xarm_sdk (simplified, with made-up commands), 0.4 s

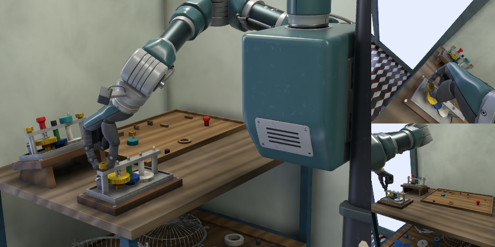R 445 139 97, 0 0 -100, 99 15 0, 3, tips 7 34 124, 23 59 126, 7 44 72, -9 40 65, -21 41 57. Camera -471 956 518, 62 -74 -27, -77 -64 -3
arm.set_servo_cartesian([445.3, 138.5, 97.3, -179.9, 0.1, 98.4])
arm.set_gripper_position(30)
arm.move_thumb(7.1, 33.6, 123.9)
arm.move_index(23.2, 59.5, 125.9)
arm.move_middle(6.8, 44.4, 72.0)
arm.move_ring(-9.5, 40.5, 64.8)
arm.move_little(-21.0, 40.5, 57.1)

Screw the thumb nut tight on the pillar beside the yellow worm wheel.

arm.set_servo_cartesian([445.3, 137.9, 96.9, -179.9, 0.2, 98.3])
arm.set_gripper_position(5)
arm.move_thumb(18.1, 39.5, 121.8)
arm.move_index(17.2, 53.5, 122.9)
arm.move_middle(6.8, 44.4, 71.1)
arm.move_ring(-9.5, 40.5, 64.1)
arm.move_little(-20.8, 40.5, 57.1)
